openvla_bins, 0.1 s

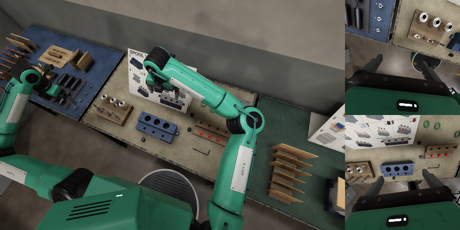R -38 -98 727, 7 40 92, 95 26 -18, 110. L -547 -75 808, 8 40 91, 95 24 -19, 110. Base. Camera 942, -7 -39 -92

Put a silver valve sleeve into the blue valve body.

128 128 128 128 128 128 255 128 128 129 127 129 127 255 128 128 128
